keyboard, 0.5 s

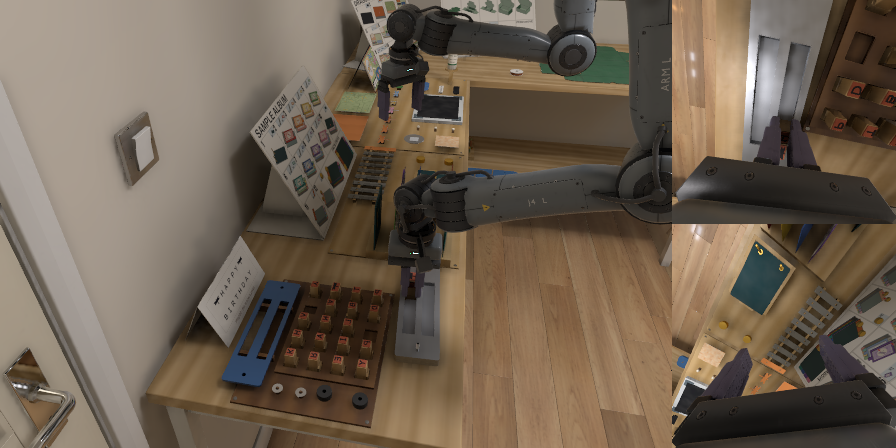R 150 526 1220, 0 100 0, -84 0 -55, 94. L 135 699 756, 0 100 0, -99 0 16, 15. Base. Camera 735, -1 58 81, 100 2 0

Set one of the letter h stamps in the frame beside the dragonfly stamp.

L> d1 r2 w1 x15
